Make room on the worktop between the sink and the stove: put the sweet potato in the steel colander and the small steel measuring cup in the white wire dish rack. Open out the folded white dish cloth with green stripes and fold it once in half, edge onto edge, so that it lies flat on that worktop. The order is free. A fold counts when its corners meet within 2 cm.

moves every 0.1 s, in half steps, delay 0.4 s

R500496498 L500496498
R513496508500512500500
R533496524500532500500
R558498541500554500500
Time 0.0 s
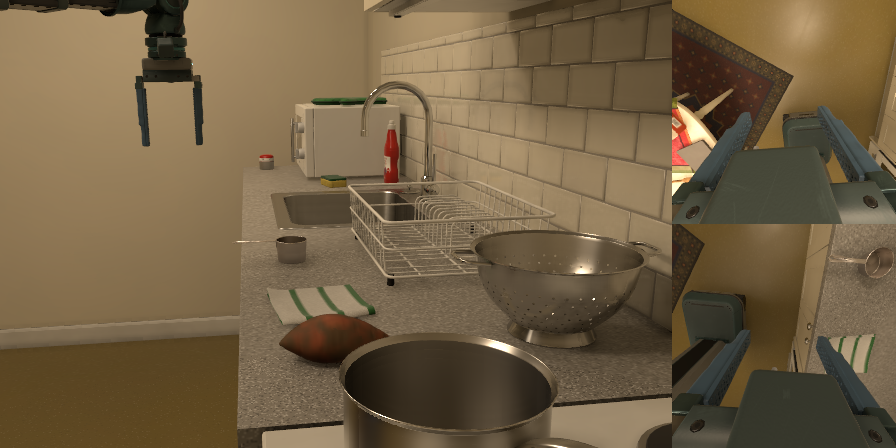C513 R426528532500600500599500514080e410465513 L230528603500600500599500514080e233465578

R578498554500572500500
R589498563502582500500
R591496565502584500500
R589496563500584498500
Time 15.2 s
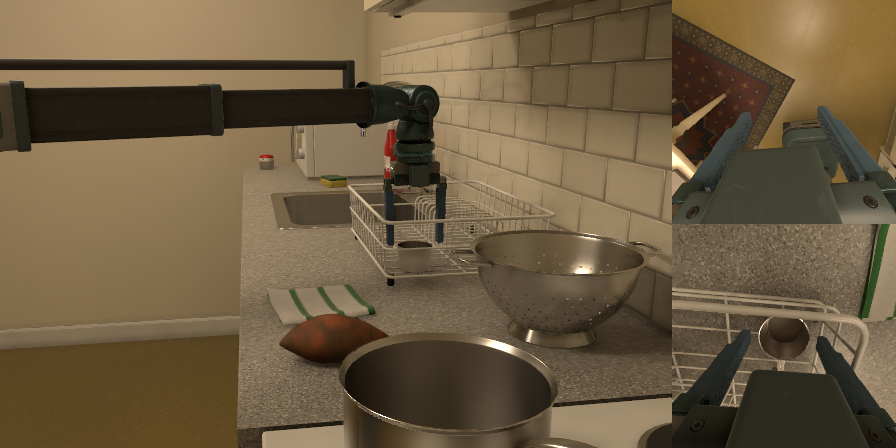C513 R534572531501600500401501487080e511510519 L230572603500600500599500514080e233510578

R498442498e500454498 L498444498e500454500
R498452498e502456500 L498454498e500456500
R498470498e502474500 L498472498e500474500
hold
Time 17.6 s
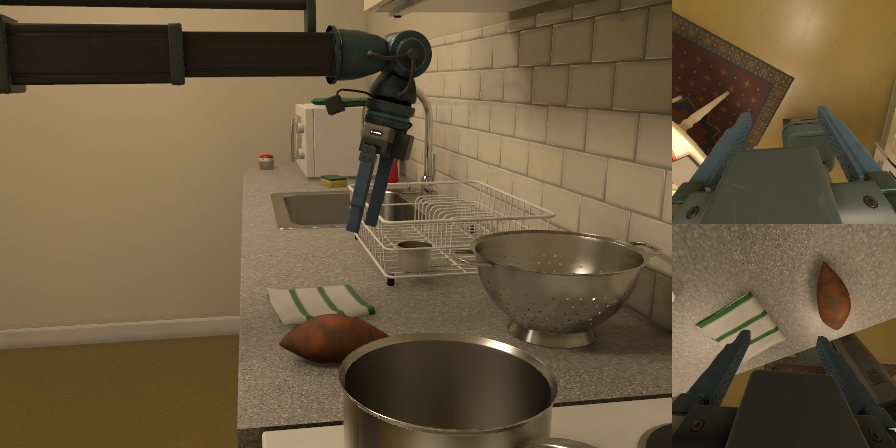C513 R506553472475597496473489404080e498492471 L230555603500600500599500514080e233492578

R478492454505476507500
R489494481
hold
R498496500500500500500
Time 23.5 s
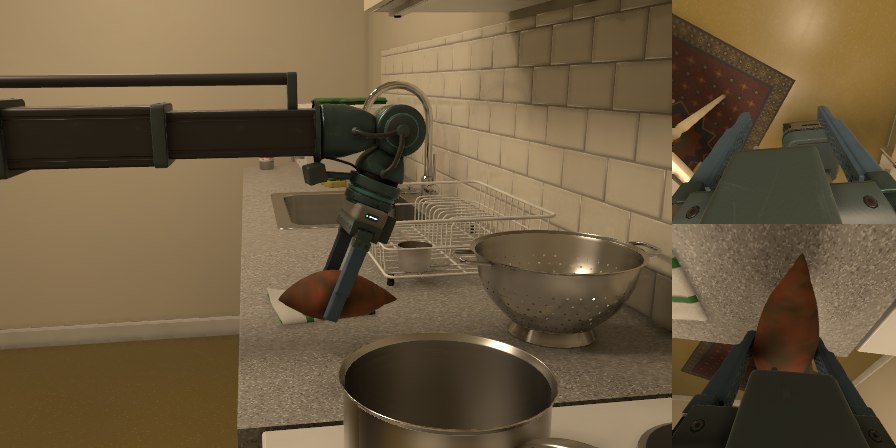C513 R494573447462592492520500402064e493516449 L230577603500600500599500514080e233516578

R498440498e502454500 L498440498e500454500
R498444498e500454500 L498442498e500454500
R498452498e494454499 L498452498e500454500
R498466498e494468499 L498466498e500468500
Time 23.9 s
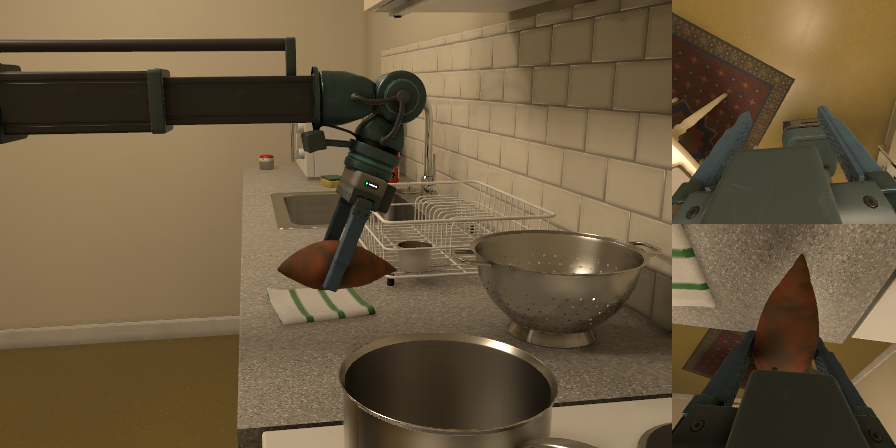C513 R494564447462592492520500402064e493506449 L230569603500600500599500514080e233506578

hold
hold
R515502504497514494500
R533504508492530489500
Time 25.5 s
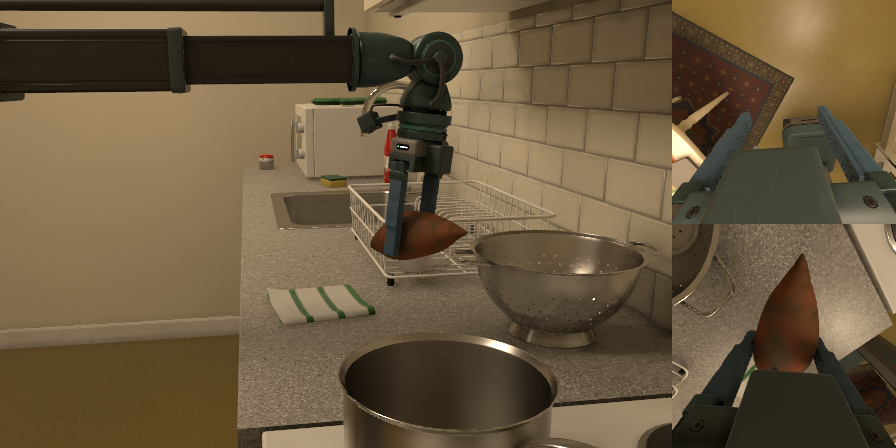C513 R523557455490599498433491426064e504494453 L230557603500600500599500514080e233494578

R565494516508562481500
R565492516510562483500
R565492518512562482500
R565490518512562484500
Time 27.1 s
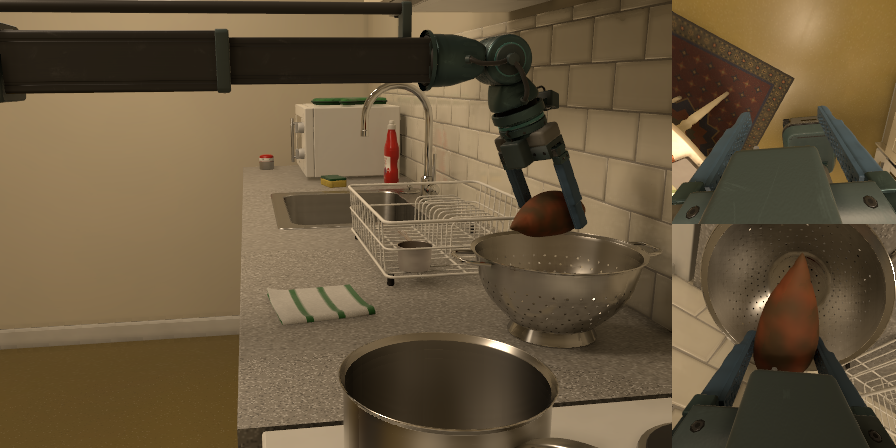C513 R578552471539592506444518581064e528494462 L230557603500600500599500514080e233494578

hold
hold
R485500492499500508500
R474504487498500512500
R478502489499500510500
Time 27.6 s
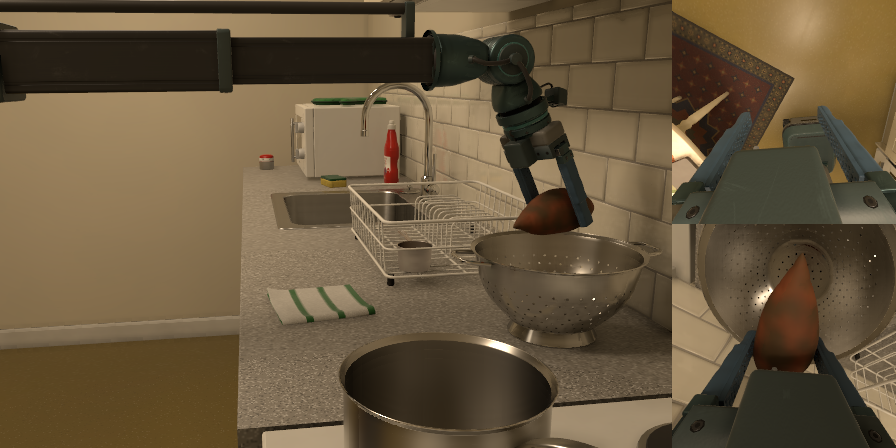C513 R579552471541591507448517584064e529494463 L230557603500600500599500514080e233494578

hold
hold
hold
R498498498 L498502498
R498508498e500514502 L498512498e500514500
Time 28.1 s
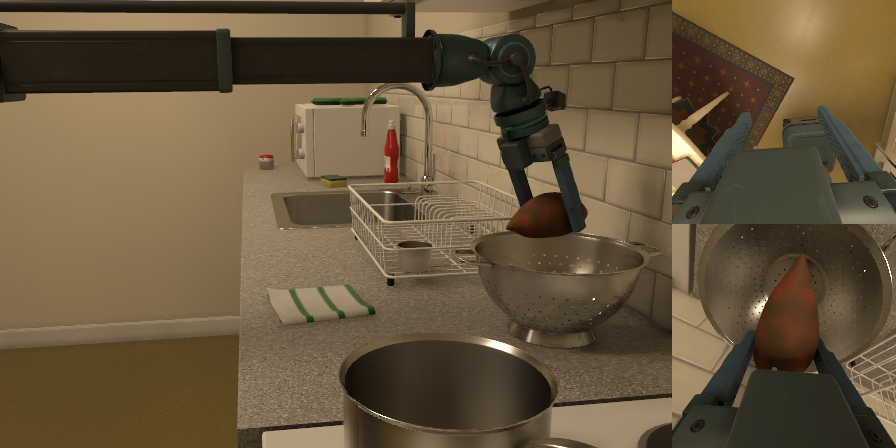C513 R577553470536593506447515584064e529494462 L230557603500600500599500514080e233494578

R498524498e500530502 L498528498e500530500
R498538498e504540501 L498542498e500540500
R498550498e508546503 L498554498e500546500
R498552498e508546503 L498556498e502546500
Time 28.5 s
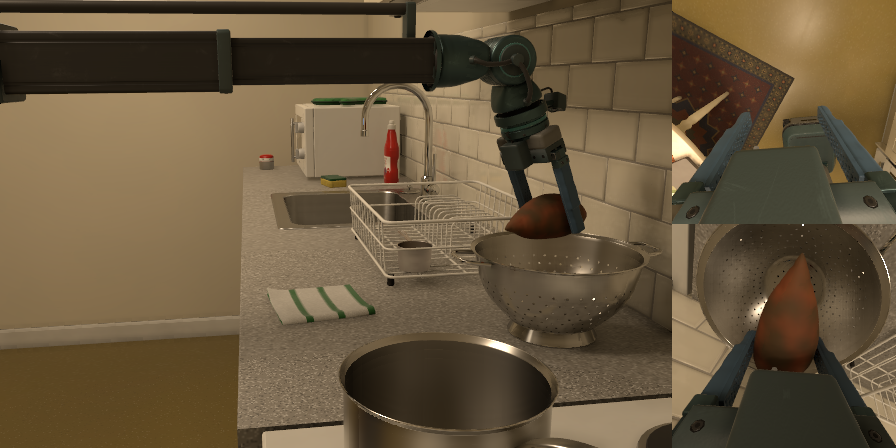C513 R576554470535594506447514584064e529495462 L230558603500600500599500514080e233495578

R498550498e506546503 L498556498e502546500
R498550498e504546501 L498556498e502546500
R498550498e504546501 L498556498e502546500
R498550498e504546501 L498556498e502546500
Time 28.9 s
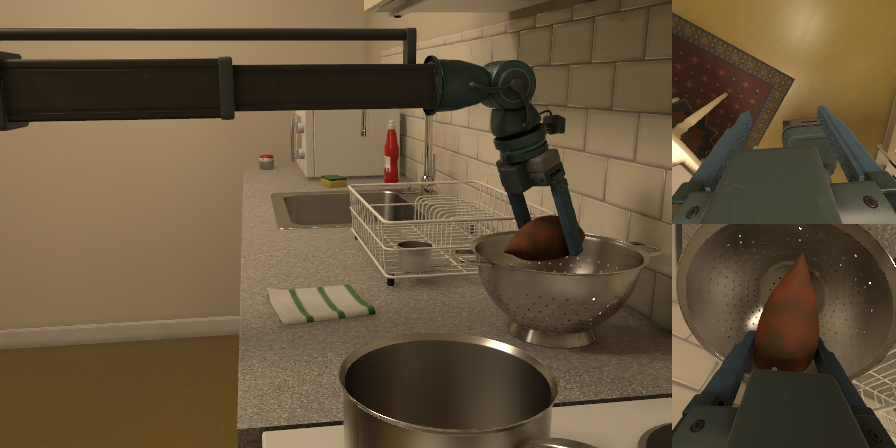C513 R576563470534594506447514584064e530502462 L230566603500600500599500514080e233502578

R497548496e502546502 L500556498e502546500
R497544496e498546500 L500552498e502546500
R498534498e494542501 L498540498e502542500
R498518498e498526500 L498522498e500526500
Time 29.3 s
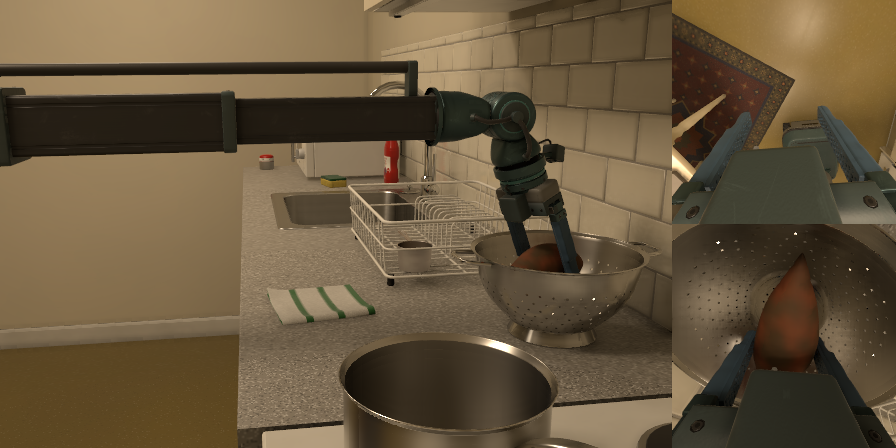C513 R576573470533594506447514584064e530512462 L230576603500600500599500514080e233512578

R498500498
hold
hold
L498498498
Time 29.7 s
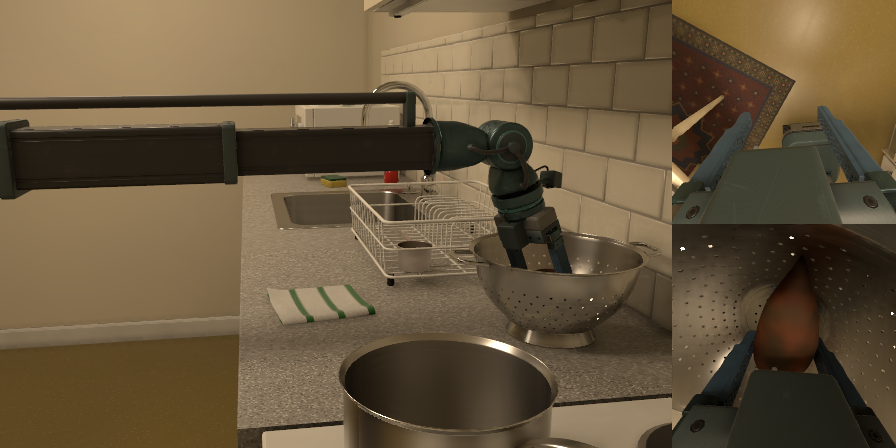C513 R576581470534594506447514584065e530522462 L230585603500600500599500514080e233522578

R500496498500500500516
hold
hold
hold
hold
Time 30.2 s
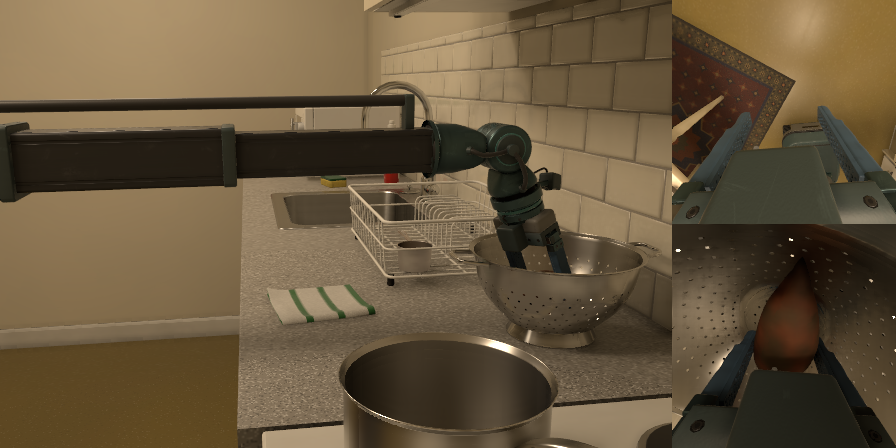C513 R576582470535594506447514584064e530523462 L230586603500600500599500514080e233523578

hold
R498496498
hold
hold
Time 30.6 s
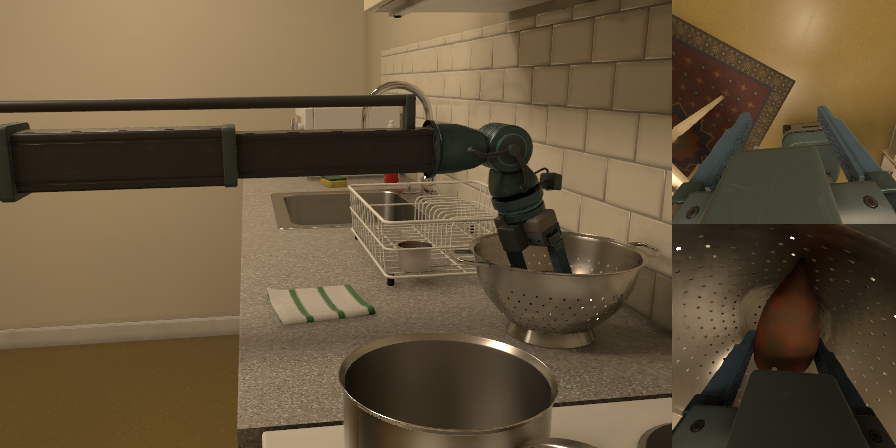C513 R576582470535594506447514584067e530523462 L230586603500600500599500514080e233523578

hold
hold
R498490498 L498492498
R498478498e500484502 L498480498e500484500
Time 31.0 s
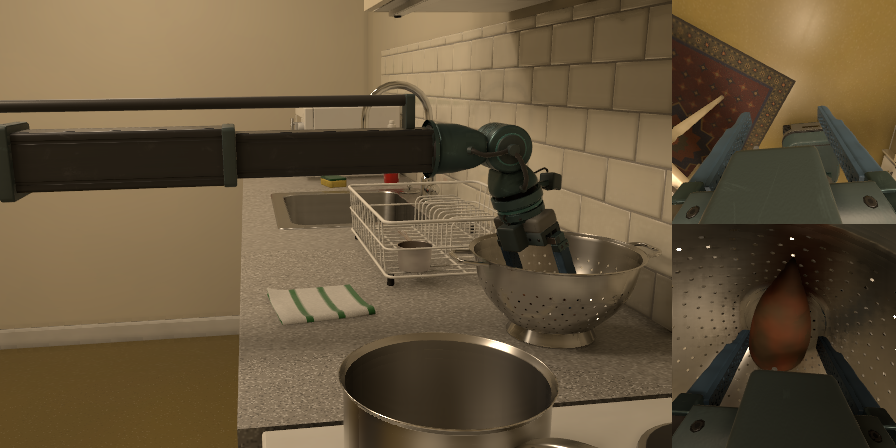C513 R576582470535594506447514584080e530523462 L230586603500600500599500514080e233523578

R498462498e500468502 L498464498e500468500
R498448498e498458500 L500450498e502458500
R498438498e494454501 L500440498e502454500
R500436498e492454501 L498438498e502454500
R500438498e496454501 L498438498e500454500
R498440498e498454500 L498440498e500454500
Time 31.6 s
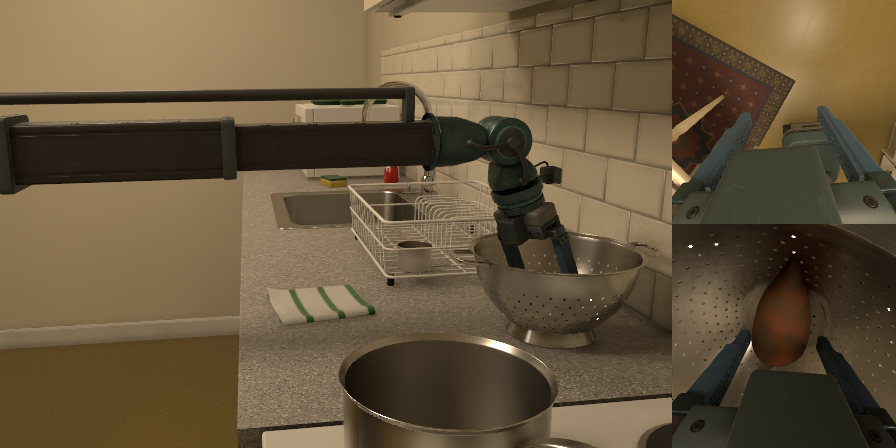C513 R576580470535594506447514584080e530519462 L230583603500600500599500514080e233519578

R498440498e498454500 L498438498e500454500
R498440498e500454502 L498440498e500454500
R498442498e502454502 L498442498e500454500
R498452498e508454503 L500452498e502454500
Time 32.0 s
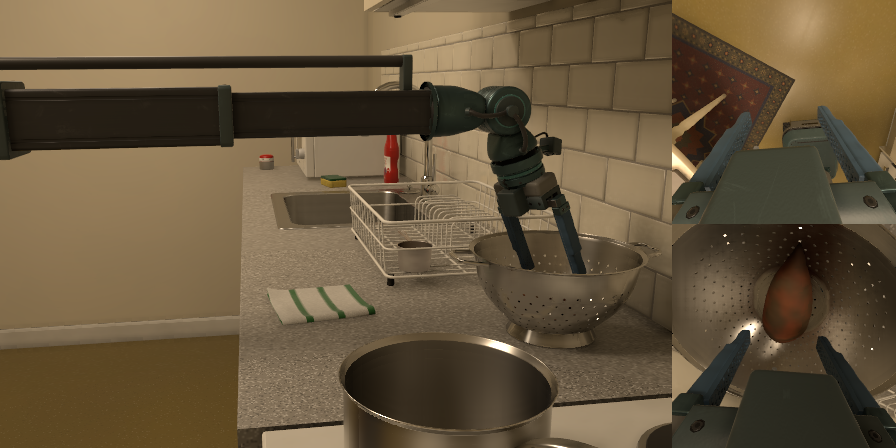C513 R576568470536593506447515584080e529509462 L230572603500600500599500514080e233509578

R500468498e508470503 L500468498e502470500
R500486498
hold
hold
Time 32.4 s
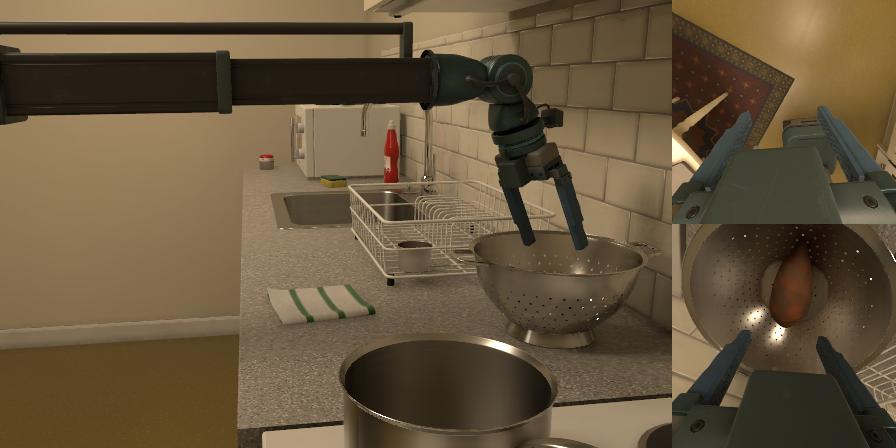C513 R576558470536593506447515584080e529499462 L230562603500600500599500514080e233499578

hold
hold
R471494508496490499500
R440494520492478497500
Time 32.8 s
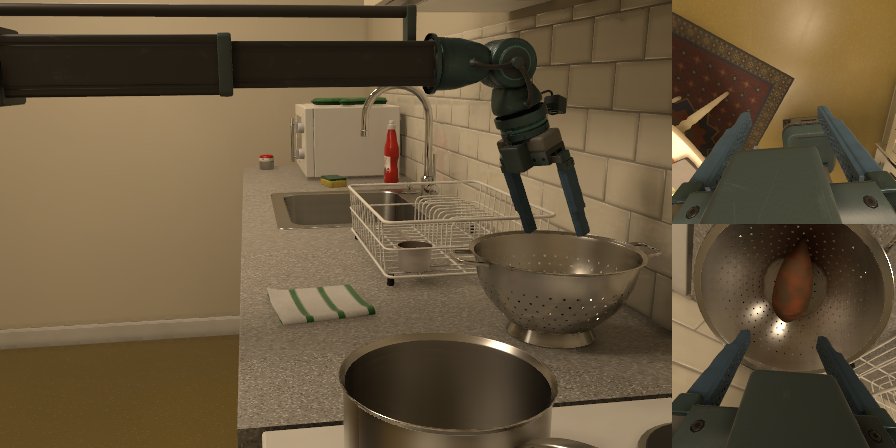C513 R576555470535594506447514584080e530496462 L230558603500600500599500514080e233496578

R409494532486464498500
R396496536484458498500
R388496537484454498500 L498498498
R386498537484454500500
R384502537483454506500
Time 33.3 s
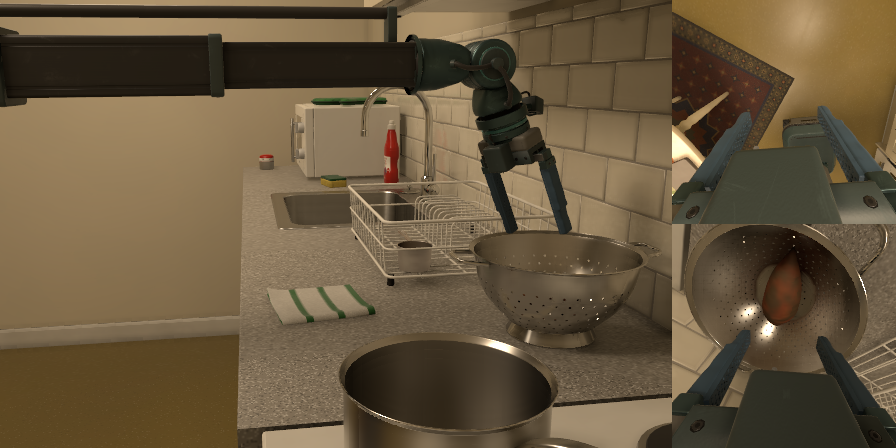C513 R568555473535593506439518577080e524496464 L230558603500600500599500514080e233496578

R382508540482454514500
R382510540482454520500
R382510538485452524500
R380508538487452526500
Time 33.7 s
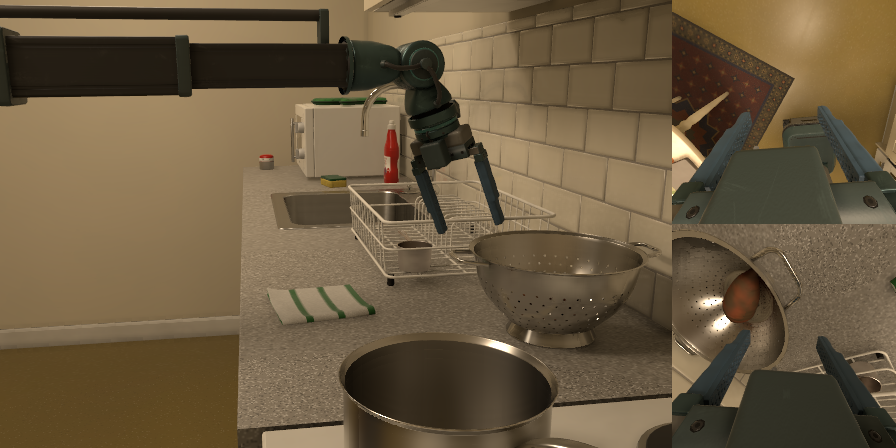C513 R548555480534594506420526554080e502496470 L230558603500600500599500514080e233496578

R380506538489452528500
R378502540491452525500
R386500535493452521500
R405498529496460513500
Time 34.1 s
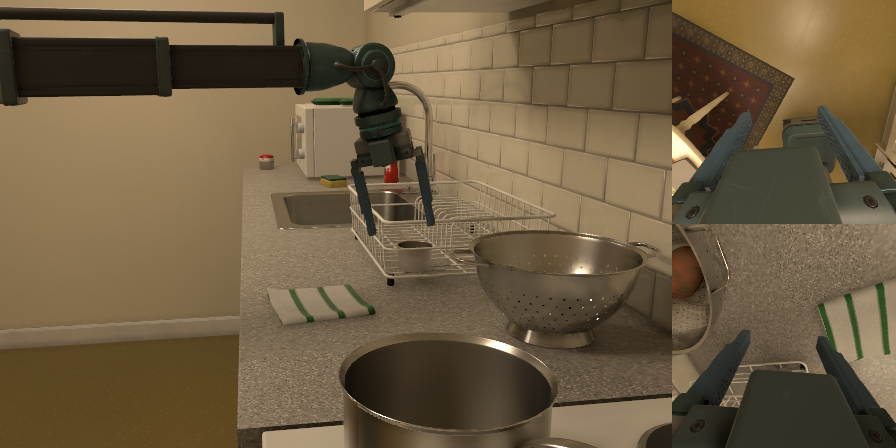C513 R520557489518598503403518515080e486496479 L230558603500600500599500514080e233496578

R432496521499472506500
R463496511501486504500
hold
hold
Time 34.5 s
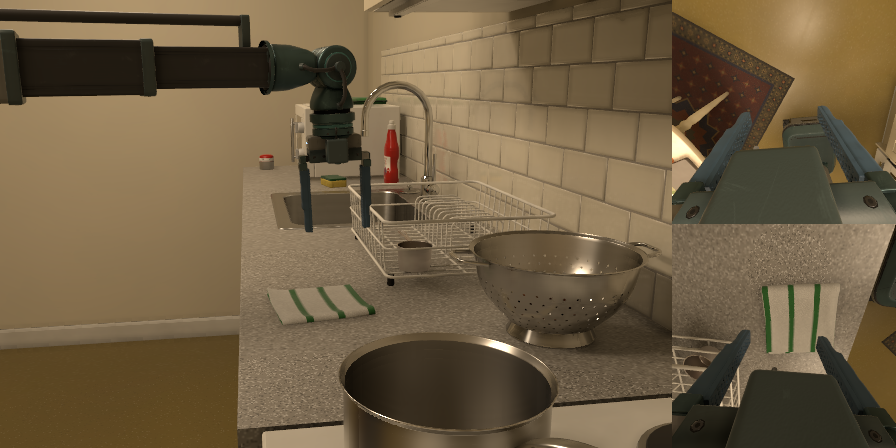C513 R496559498502600500402502480080e474496487 L230558603500600500599500514080e233496578

hold
hold
R499504496e498508498 L497504496e500508498
R499516496e498520498 L497518496e500520498
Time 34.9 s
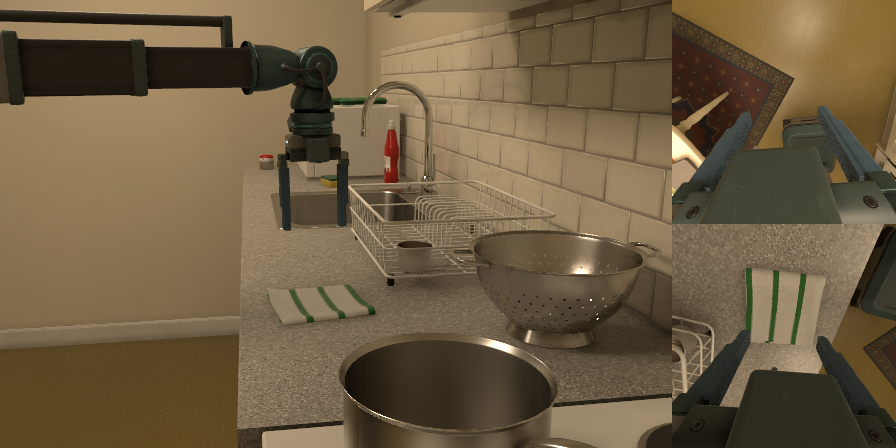C513 R489559500500600500404500471080e467496490 L230558603500600500599500514080e233496578

R498532498e498534500 L500534498e500534500
R498546498e498544500 L500546498e500544500
R498556498e498546500 L500556498e500546500
R499556496e498546500 L498556498e500546500
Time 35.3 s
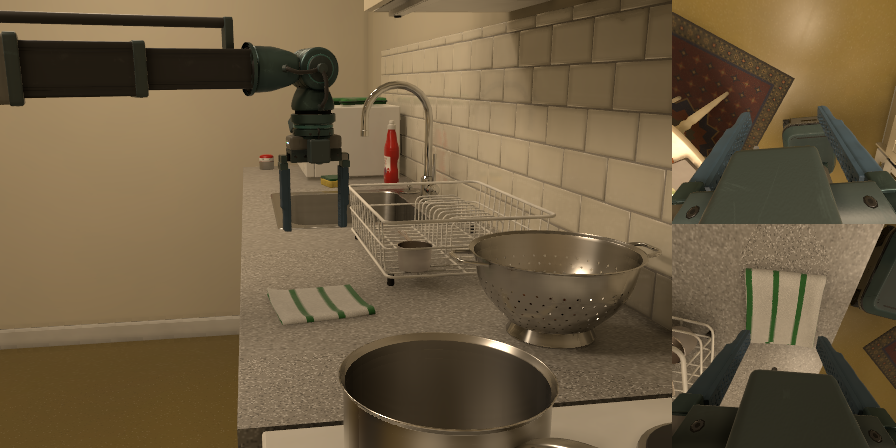C513 R490559500500600500404500471080e467496489 L230559603500600500599500514080e233496578

R500554498e498546500 L498556498e500546500
R498556498e498546500 L498556498e500546500
R498556498e498546500 L498556498e500546500
R498554498e498546498 L498554498e500546500
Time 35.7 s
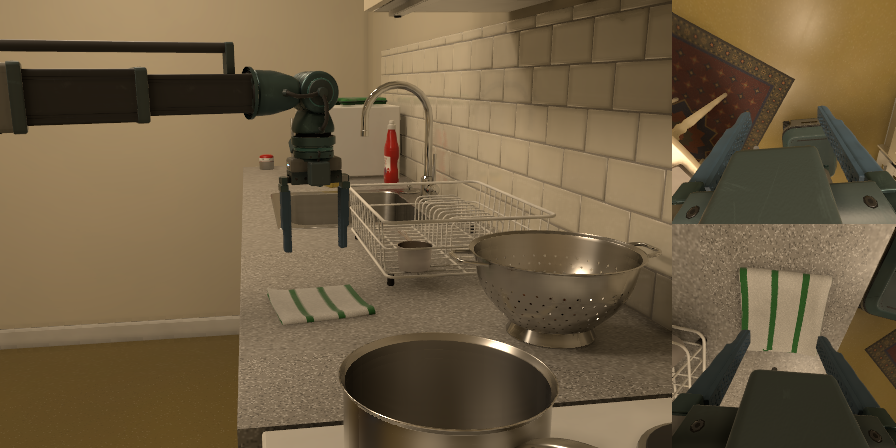C513 R490569500500600500404500471080e467505489 L230569603500600500599500514080e233505578

R500556498e498546500 L497556496e500546498
R498554498e498546500 L499554496e500546498
R497548496e498546498 L500550498e500546500
R497538496e498540498 L500538498e500540500
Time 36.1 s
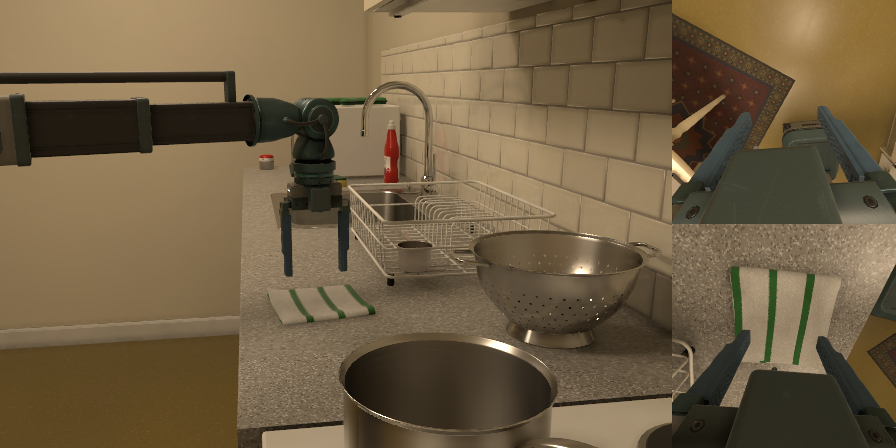C513 R490579500500600500404500471080e467515489 L230579603500600500599500514080e233515578

R500520498e498524500 L498520498e500524500
hold
hold
hold
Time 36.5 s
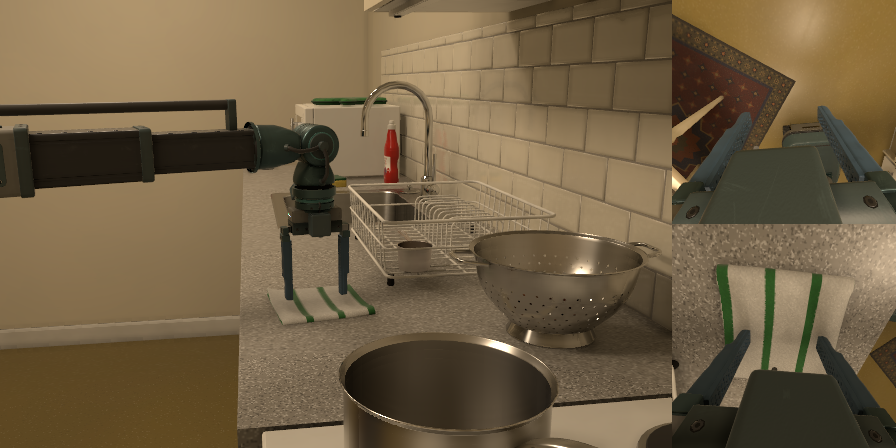C513 R489589500500600500404500471080e467525489 L230589603500600500599500514080e233525578

hold
hold
L500498498
R498498498 L500500498
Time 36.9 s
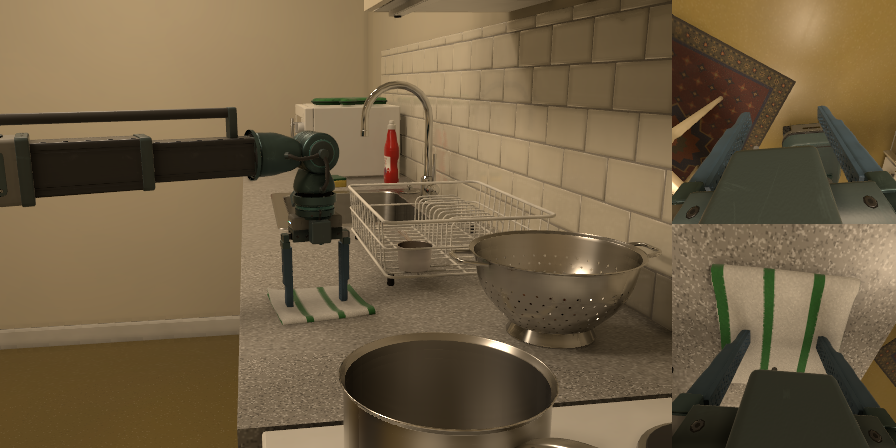C513 R490590500500600500404500471080e467527489 L230590603500600500599500514080e233527578

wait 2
R499498496500498500500
R497498490500486500500
R492498485500472500500
R489498477500458500500
R486498474500450500500
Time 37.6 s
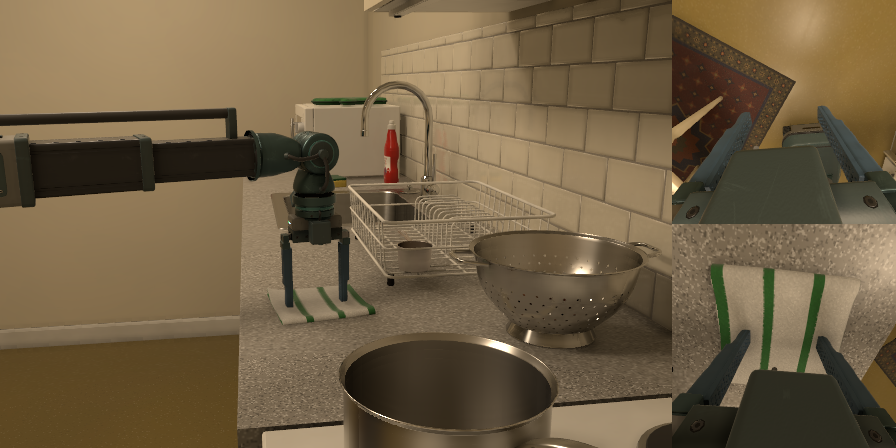C513 R489591500500600500404500471080e467528489 L230591603500600500599500514080e234528578

R486498472500446500500
R486498470500444500500
R486498470500444500500
R486498470500444500500
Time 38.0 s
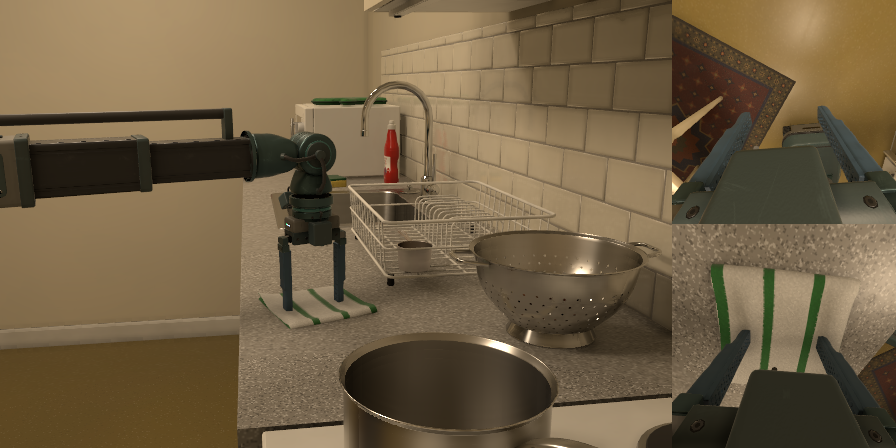C513 R488591498500600500411500455080e466528487 L230591603500600500599500514080e234528578

R486498470500444500500
R486498472500444500500
R486498472500444498500
R488498469500444498500
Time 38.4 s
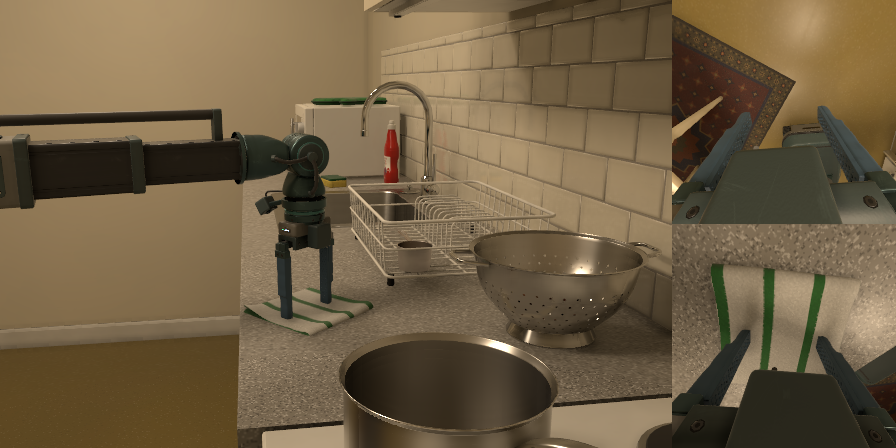C513 R486591492500600500435500424080e463528482 L230591603500600500599500514080e234528578

R488498469500444500500
R488498471500444500500
R489498475500454500500
R489498481500466500500
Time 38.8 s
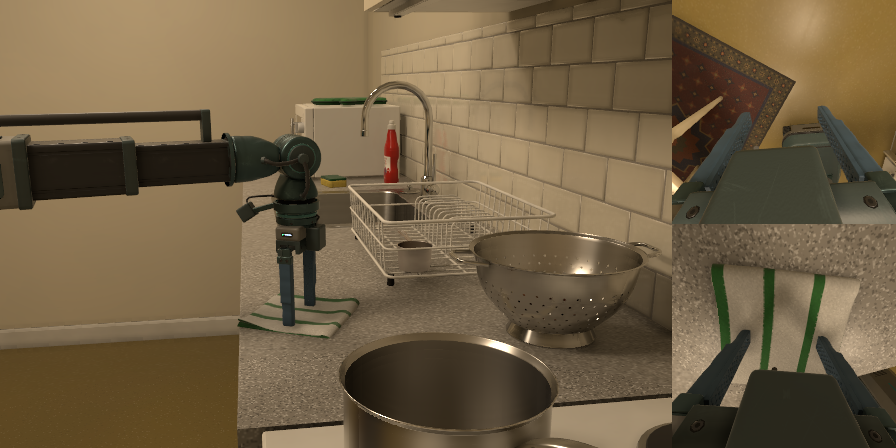C513 R483591486500600500474500403080e460528477 L230591603500600500599500514080e234528578

R494498489500482500500
hold
hold
hold
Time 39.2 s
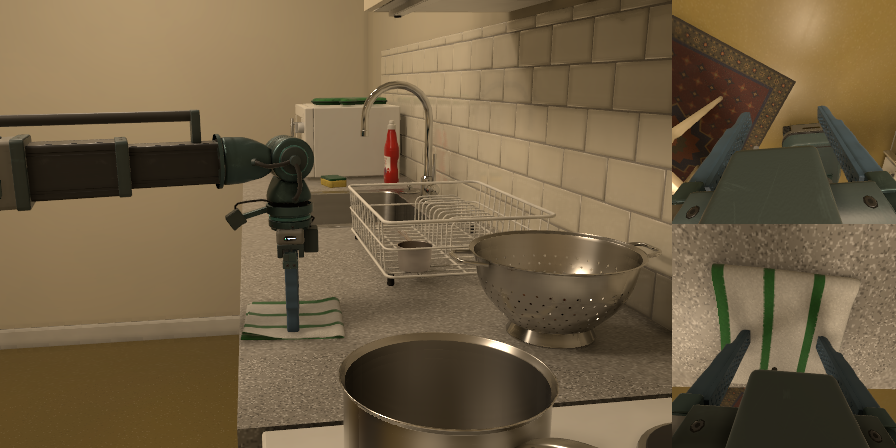C513 R481591481500600500509500400080e458528473 L230591603500600500599500514080e234528578

R497492496 L498492498
R497480496e500484500 L498480498e500484500
R500466498e502470500 L500466498e500470500
R500462498e502466502 L500462498e500466500
R498470498e502474502 L500472498e500474500
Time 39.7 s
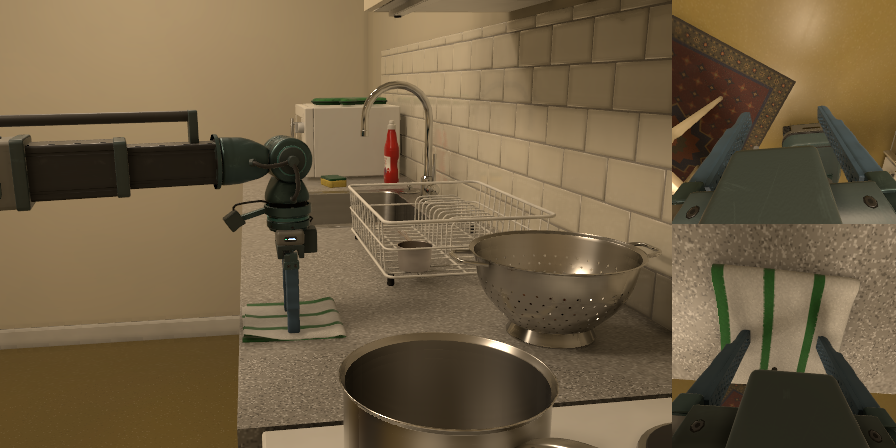C513 R481591480500600500514500401080e457528472 L230591603500600500599500514080e234528578

R498486498 L498486498
hold
hold
hold
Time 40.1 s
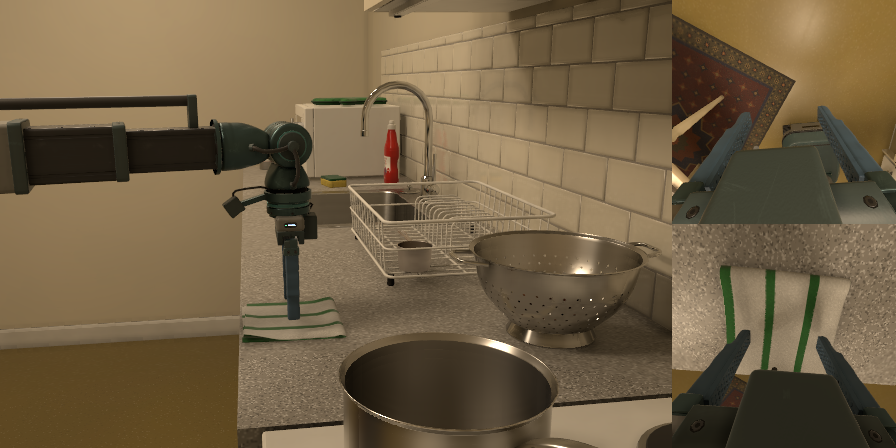C513 R481585480500600500514500401080e457523472 L230585603500600500599500514080e234523578

R492496503500482500460
R487496510502464500460
R482496514506446499460
R478496519506436499500
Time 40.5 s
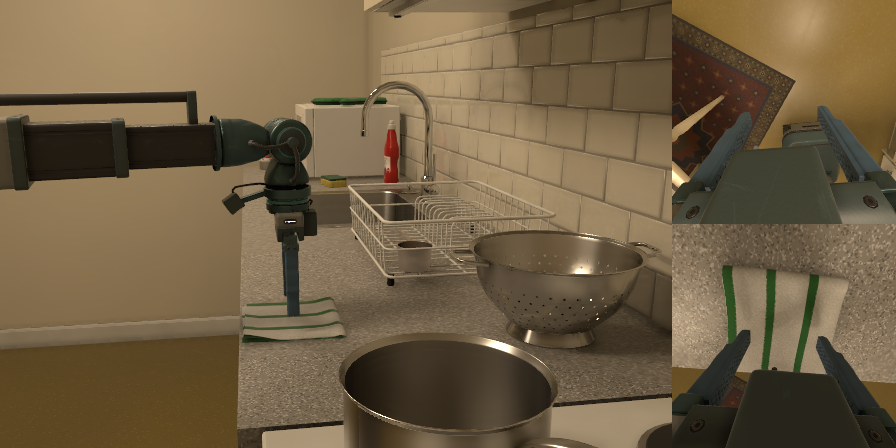C513 R481584480500600500514500401080e457521472 L230584603500600500599500514080e233521578

R476496519506432499460
R475496521508430497471
R475496521508430497500
R475496521507430495500
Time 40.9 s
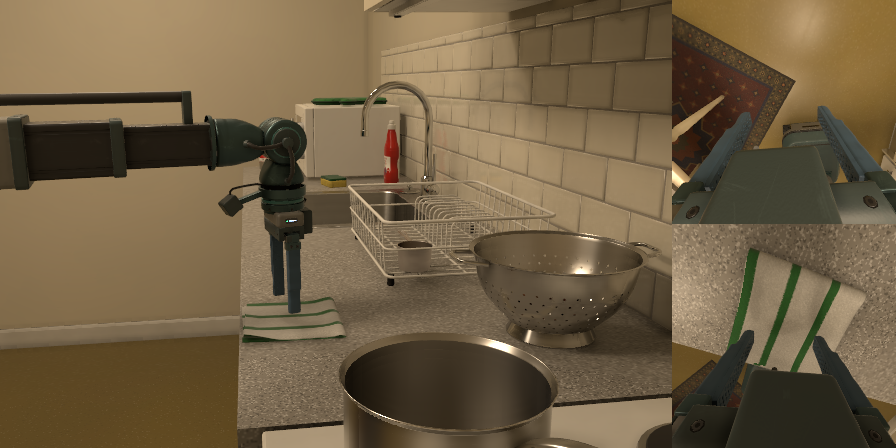C513 R478584483500600503542503409064e455521472 L230584603500600500599500514080e233521578

R477496521507430495500
R476496519507430495500
R477494521507430493500
R479494521507434493500
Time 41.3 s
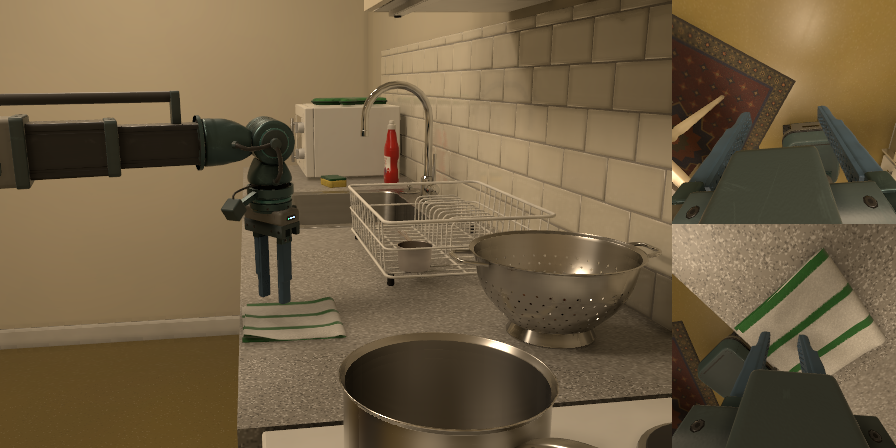C513 R474584487499600507577505436033e451521474 L230584603500600500599500514080e233521578

R482496514507444493500
R485496510505460495500
R491496505504478497500
R496498501
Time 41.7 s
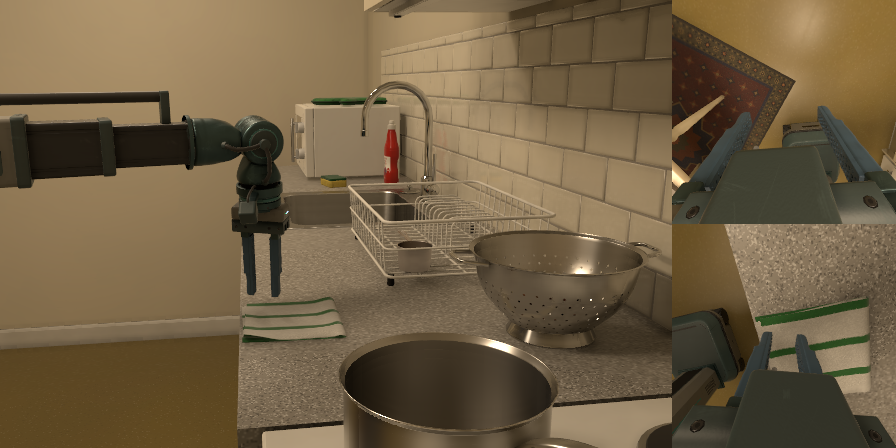C513 R468583492498599512599503489028e447521475 L230584603500600500599500514080e233521578

hold
hold
R499502496 L500502498
R499516496e500518500 L500516498e500518500
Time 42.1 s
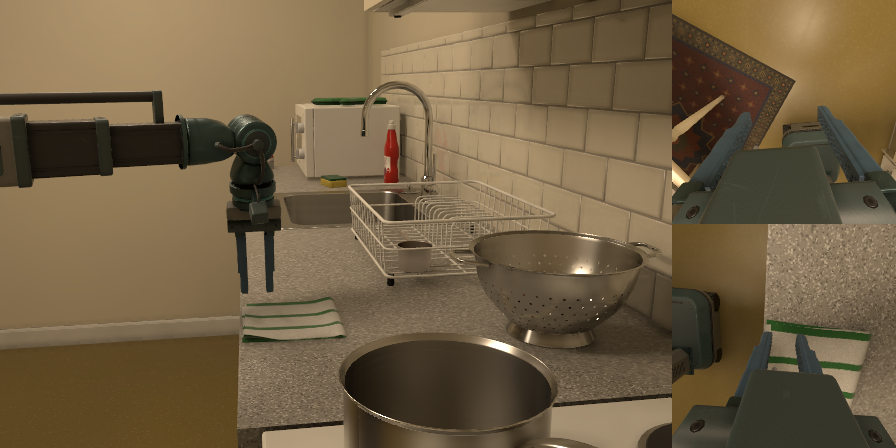C513 R466583495498599515599500514028e444521476 L230584603500600500599500514080e233521578

R498530498e498532500 L498530498e500532500
R498534498e498536500 L498534498e500536500
R498524498e500526500 L498524498e500526500
R500508498
hold
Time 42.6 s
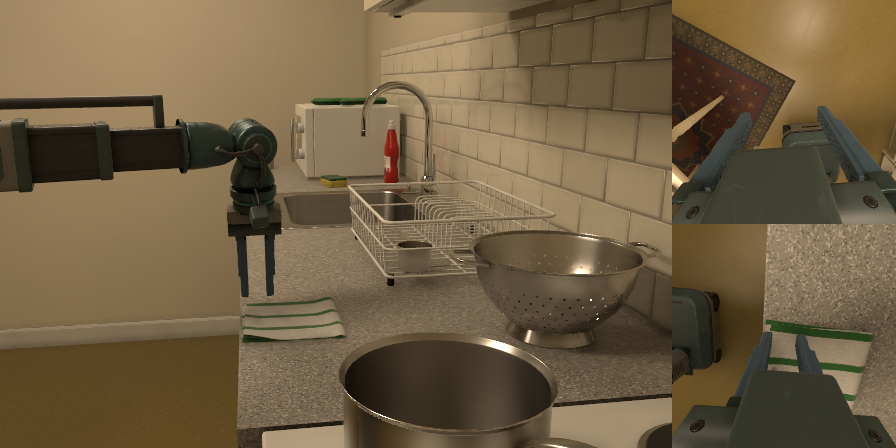C513 R466586494498599515599500514028e444523475 L230586603500600500599500514080e234523578

hold
hold
hold
R500496498502500500490
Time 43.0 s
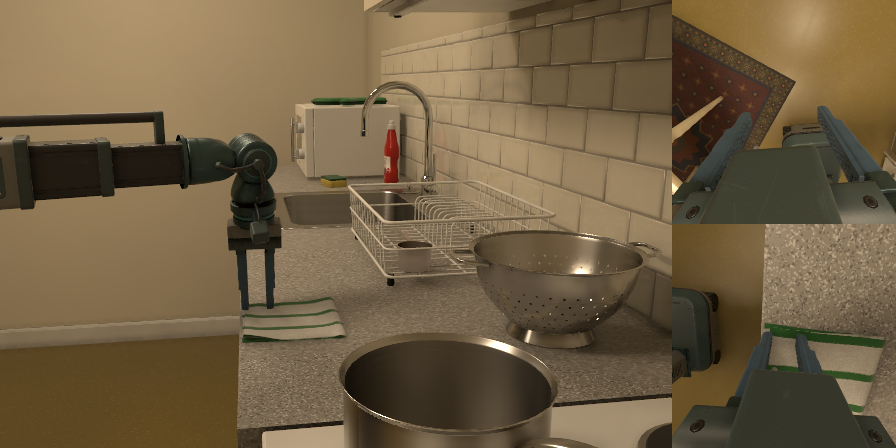C513 R466590495498599515599500514028e444528475 L230591603500600500599500514080e233528578

R500496498502500500490
R500496498500500500490
R498498498500500500490
R498496498500500500491
hold
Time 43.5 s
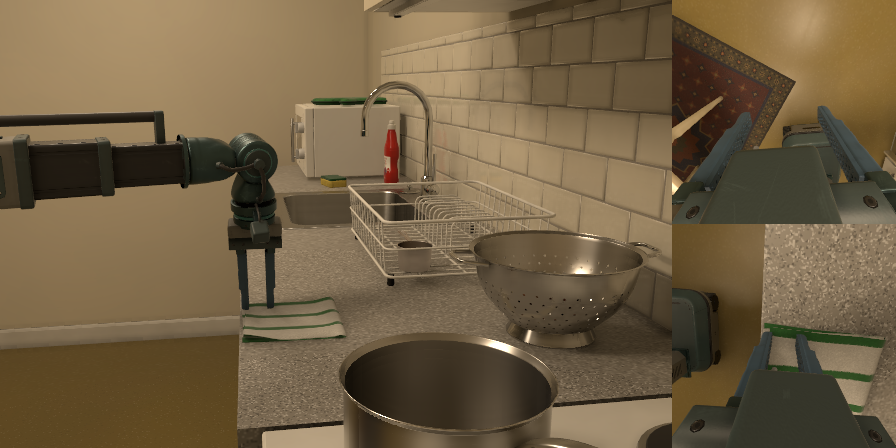C513 R466590495498599516599500514028e444528475 L230591603500600500599500514080e233528578

R500496498500500500491
hold
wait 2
R500496498500500498492
hold
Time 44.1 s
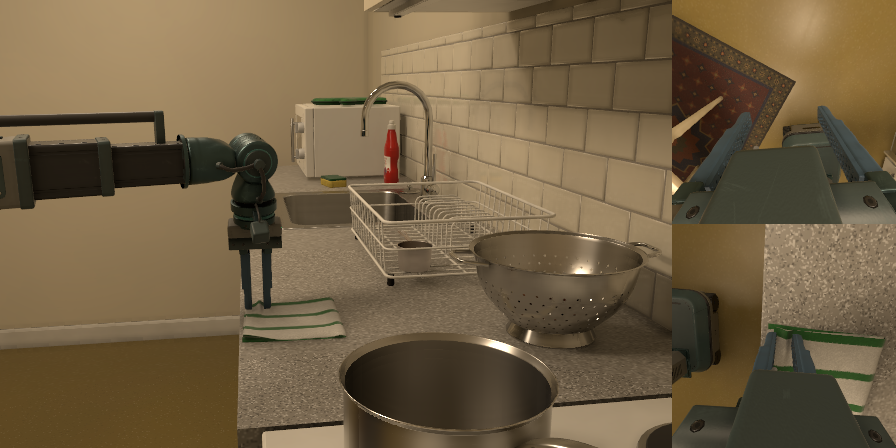C513 R466590495497599515599500514018e444528475 L230591603500600500599500514080e233528578

R498496498500500500495
hold
hold
hold
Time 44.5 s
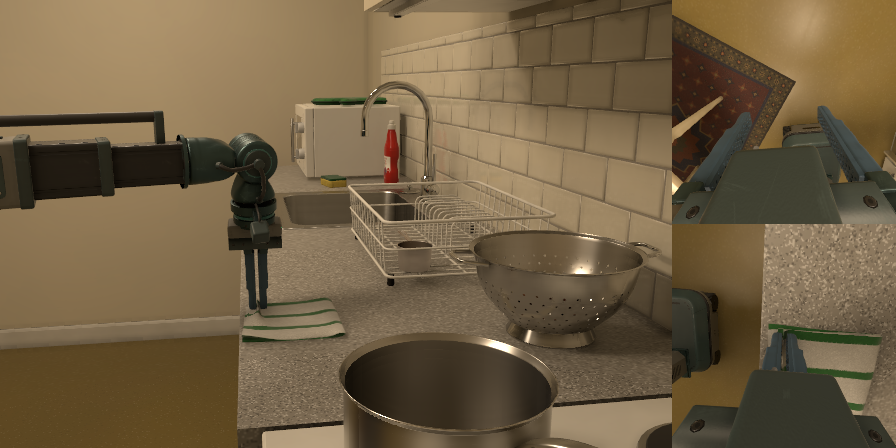C513 R466590495498599515599500514005e444528475 L230591603500600500599500514080e233528578

R502494500508502483500
R504486499516502466500
R510470499524504449500
R522452501526506440500
R541432503528506436500
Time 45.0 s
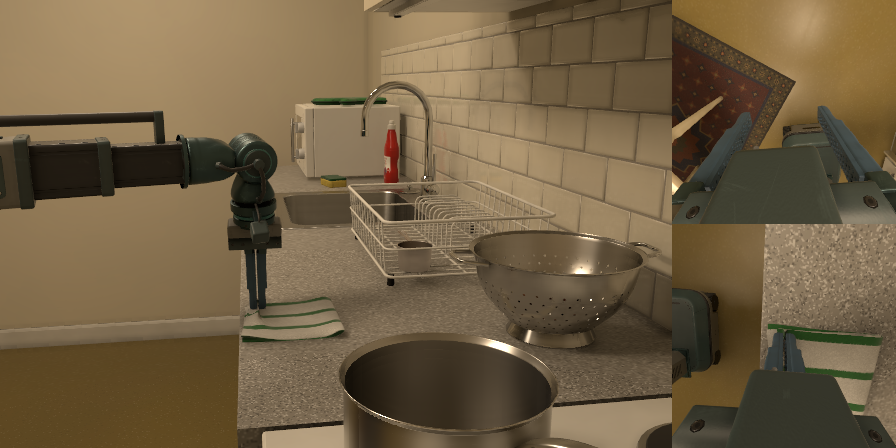C513 R466590495498599515599500514002e444528475 L230591603500600500599500514080e233528578

R559420504528504438500
R575422506524504449500
R586432509519504459500
R594452512513502474500
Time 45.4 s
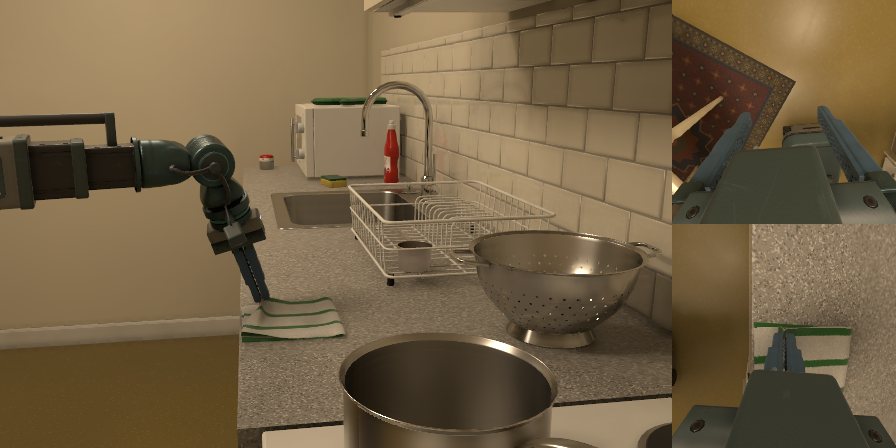C513 R469585495529591529594467508002e427528467 L230591603500600500599500514080e233528578

R596472512508500487500
R596496510502500500500
R592514508495500509500
R584534509491498521500
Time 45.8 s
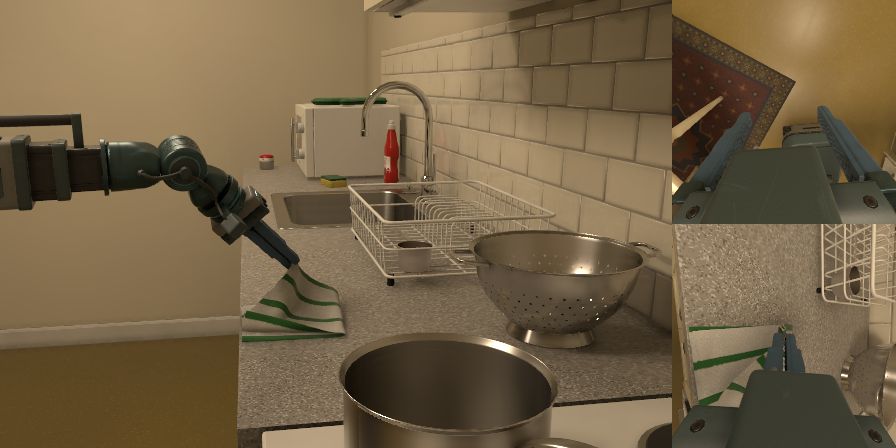C513 R483571497560568541576435498002e422528462 L230591603500600500599500514080e233528578

R576550510486498532500
R568564507480496545500
R557568505477496553500
R543562502474494562500
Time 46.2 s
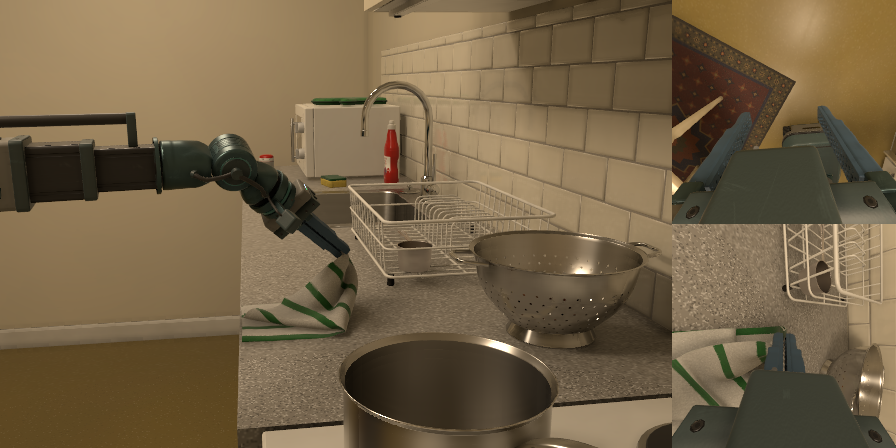C513 R503570499562566542574433497002e441528465 L230591603500600500599500514080e233528578

R526550501472494564500
R514528500475494554500
R504512499483496539500
R498500498491498521500
